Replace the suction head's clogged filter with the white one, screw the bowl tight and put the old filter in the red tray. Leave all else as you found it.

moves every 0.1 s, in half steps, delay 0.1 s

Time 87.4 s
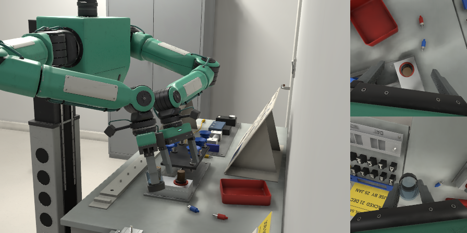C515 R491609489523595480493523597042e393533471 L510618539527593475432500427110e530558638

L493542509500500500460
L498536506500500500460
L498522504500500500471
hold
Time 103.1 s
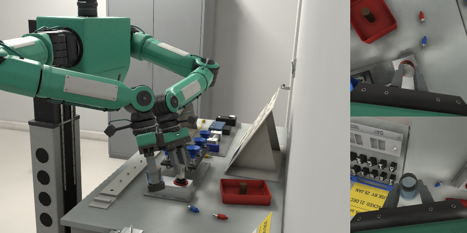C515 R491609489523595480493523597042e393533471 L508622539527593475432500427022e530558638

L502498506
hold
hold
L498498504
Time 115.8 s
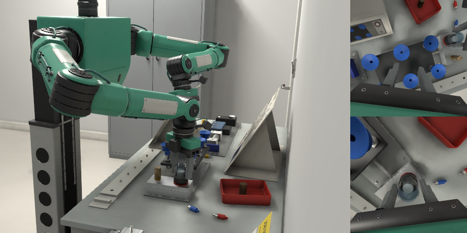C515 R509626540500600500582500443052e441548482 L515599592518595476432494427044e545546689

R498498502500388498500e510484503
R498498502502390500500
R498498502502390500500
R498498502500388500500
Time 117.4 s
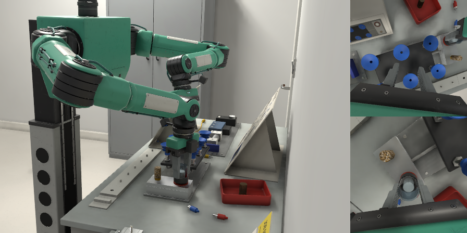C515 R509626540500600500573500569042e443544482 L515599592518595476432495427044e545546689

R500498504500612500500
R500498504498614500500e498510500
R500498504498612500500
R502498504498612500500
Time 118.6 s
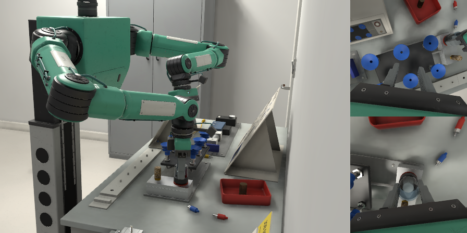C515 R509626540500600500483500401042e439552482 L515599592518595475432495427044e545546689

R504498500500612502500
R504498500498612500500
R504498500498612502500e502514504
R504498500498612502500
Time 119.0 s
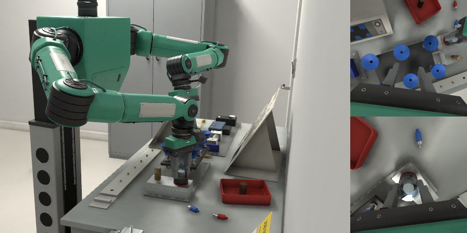C515 R509626540500600500416501446042e438556482 L515599592518595475432495427044e545546689

R504498500498614502500
R502498498498614502500
R502498498498612502500e502512504
R502498498500582502500
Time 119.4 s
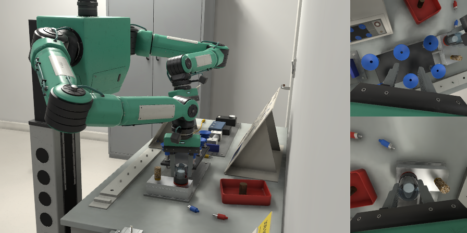C515 R509626540501600500404501527042e437559483 L515599592518595475432494427044e545546689

R500496500500538502500
hold
R500496500500502502500
R500496500500502502510
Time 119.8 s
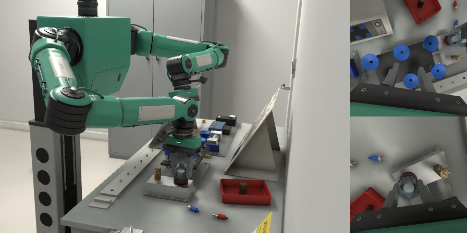C515 R509626540501600500414501552042e437560483 L515599592518595476432494427044e545546689

hold
hold
R498498502500470502500
R498498502500424500500
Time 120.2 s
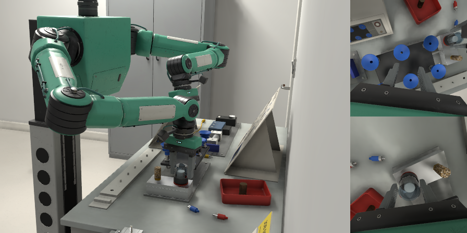C515 R510626540500600500413500550052e438559483 L515599592518595476432494427044e545546689

R498498502500398500500
R498500502500390500500e510482499
R500498502500388500500
R498498502500388500500
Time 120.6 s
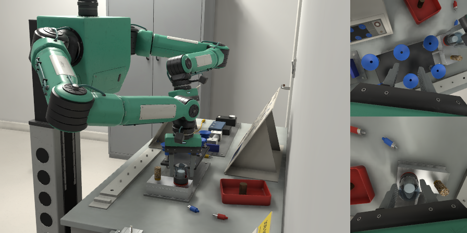C515 R509626540500600500403500477052e439556482 L515599592518595476432495427044e545546689

R498498502502390498500
R498498502502390498500e506482498
R498498502500388500500
R500498502500388500500
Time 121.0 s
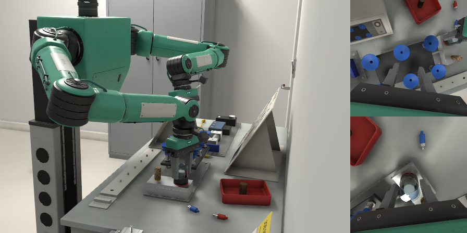C515 R509626540500600500452500412052e440552482 L515599592518595476432495427044e545546689

R500498502500390498500
R498496502500390498500
R496498502500388500500e508484501
R498498502502388500500
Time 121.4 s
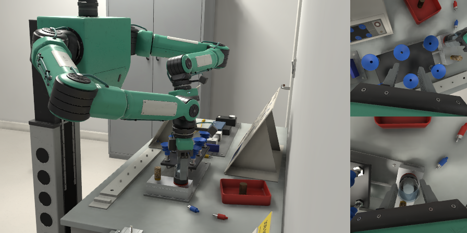C515 R509626540500600500533500406052e441550482 L515599592518595476432495427044e545546689

R500498502502390500500
R500498502500390500500
R500498502500388500500e512484503
R498498500500388500500
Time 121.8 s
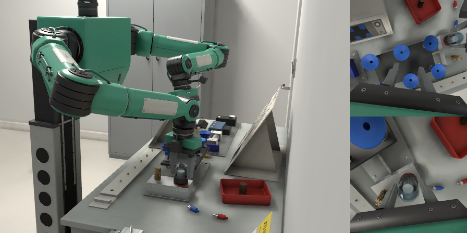C515 R510626540500600500592500461052e442547482 L515599592518595476432495427044e545546689

R498498502502390500500
R498498502502390500500
R498498502500388498500e508488503
R498498502500390498500
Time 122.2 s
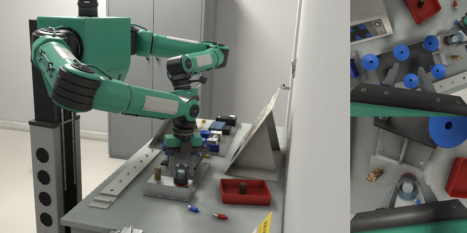C515 R510626540500600500591500542052e443544482 L515599592518595476432495427044e545546689

R500498502500418500500
R498498500500462500500
hold
R498498502500500500460
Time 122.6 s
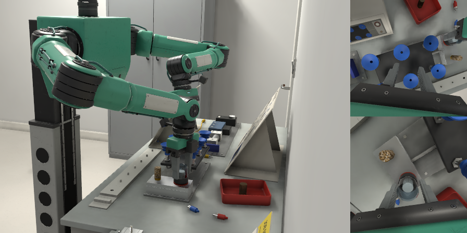C515 R509626540500600500561500580052e443543482 L515599592518595475432494427044e545546689

R498498502500502502460
R498498502500502500460
R500498502500500500490
R500498502500500500490
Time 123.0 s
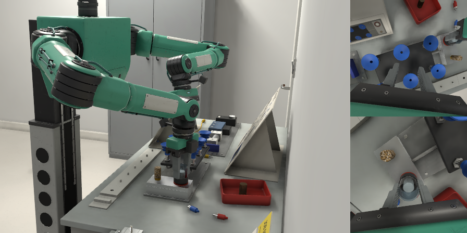C515 R509626540500600500561500579042e443543482 L515599592518595475432495427044e545546689

R500498502500530500490
R500498502500574500500e506504504
R500498502498602500500
R500498504498610500500
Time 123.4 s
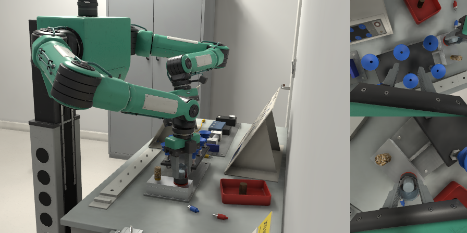C515 R509626540500600500585500553041e442544482 L515599592518595475432495427044e545546689

R500498504498612502500
R500498504498612502500
R502498504498612502500e504508502
R502498504500610502500
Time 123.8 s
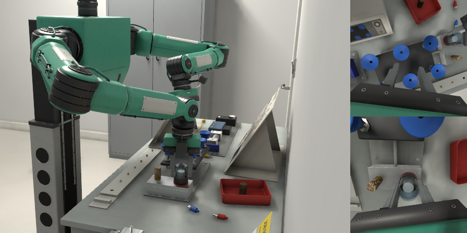C515 R509626540501600500596499472041e441547481 L515599592518595476432495427044e545546689

R502498504500610502500
R502498504500612502500
R502498502500612502500
R504498502500612504500e506512504
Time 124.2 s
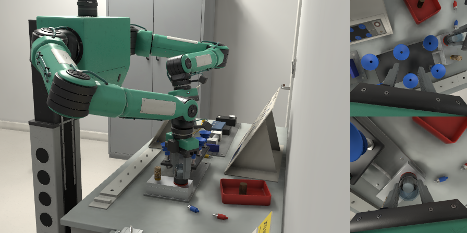C515 R509626540501600500544500410041e440550482 L515599592518595476432495427044e545546689

R504498502500612504500
R504498502500610502500
R504498502500610502500
R504498502500612502500e502514504
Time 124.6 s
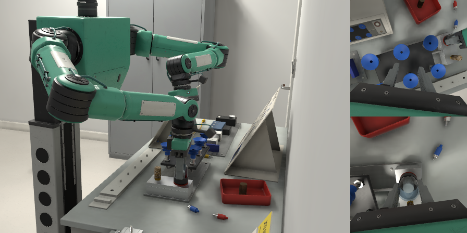C515 R509626540500600500463500407041e439554482 L515599592518595476432495427044e545546689

R504498500500612500500
R504498500500612500500
R504498500500612502500e502514504
R504498500500612502500
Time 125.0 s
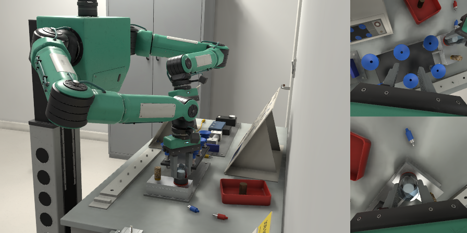C515 R509626540500600500406500466041e438557482 L515599592518595475432494427044e545546689

R502498500500612502500
R502498500500610502500
R502498500500582502500e502510504
R502498500500538502500
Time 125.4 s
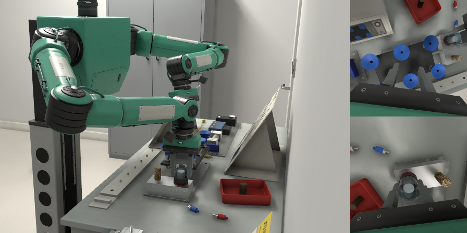C515 R509626540501600500410501544041e437560483 L515599592518595475432494427044e545546689

hold
hold
R500498502500500500500
hold
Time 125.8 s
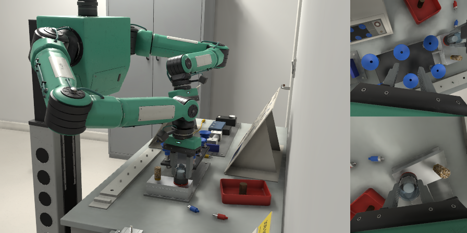C515 R509626540501600500415501552041e437560483 L515599592518595475432495427044e545546689

hold
hold
R498498502500500500500
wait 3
R498498502500500500511
hold
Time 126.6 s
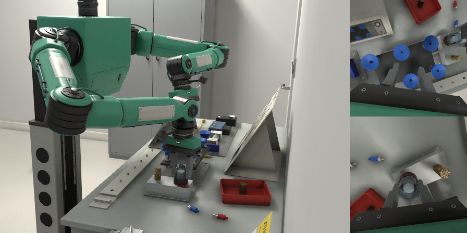C515 R509626540501600500415501553041e437560483 L515599592518595475432494427044e545546689

hold
hold
R500498502500498500500
R500498502500466502500
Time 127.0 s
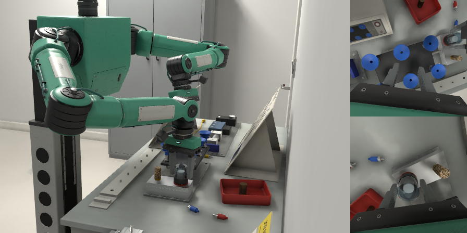C515 R509626540501600500415501552052e437560483 L515599592518595475432495427044e545546689

R500498500500422502500
R500498500500398500500
R500498502500392498500e508482499
R500498502500392498500
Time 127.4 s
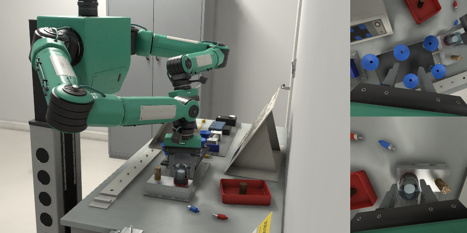C515 R510626540500600500401500487052e438557482 L515599592518595476432495427044e545546689

R498498502500392500500
R498498502500392500500
R500498502502390500500e508482499
R498498502502390500500
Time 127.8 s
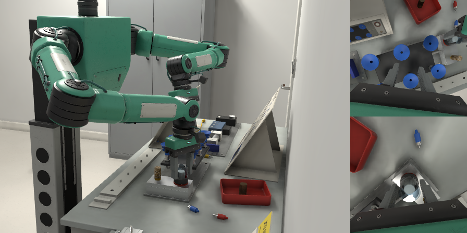C515 R509626540500600500442500419052e440554482 L515599592518595476432495427044e545546689

R498496502500392500500
R498498502500392498500
R500498502500392498500
R498498502500392500500e512484503
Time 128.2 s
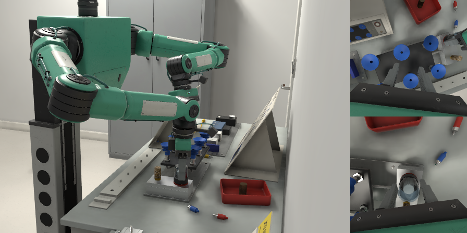C515 R510626540500600500519500402052e440551482 L515599592518595476432495427044e545546689

R498498502500392500500
R500498502502392500500
R498498502502392500500
R498498502500392500500e508484501
